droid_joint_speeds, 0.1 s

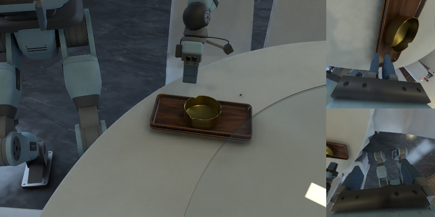R joints 91 5 -75 92 -89 105 -92, 504 86 343, 0 0 -100, 0 -100 0, 94. L joints 40 99 -75 129 55 -30 -61, 396 487 82, 49 -17 -86, 80 -29 52, 12. Torso joints 248. Camera 1198 258 678, -75 14 -65, 18 98 1

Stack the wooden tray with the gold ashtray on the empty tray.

[0.00, -0.01, 0.00, -0.01, 0.00, 0.00, 0.00, 0.00, 0.02, 0.17, 0.15, 0.12, 0.30, -0.06, -0.18, 0.49, 0.000]
